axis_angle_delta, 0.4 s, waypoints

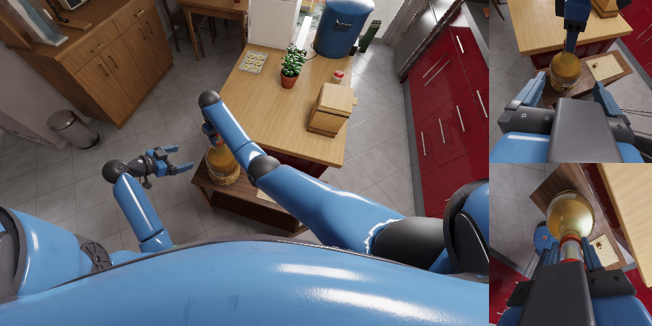R 591 96 1062, 0 0 -100, 69 -72 0, 43. L 469 224 1124, 53 -63 -57, -77 -64 0, 94. Camera 95 -3 1752, 47 -2 -88, -4 -100 0

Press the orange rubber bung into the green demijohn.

right position: 0.0 -0.1 -0.7; rotation: 0.25 -0.11 -0.96 0.7; gripper: 3.3
left position: 0.0 0.0 0.0
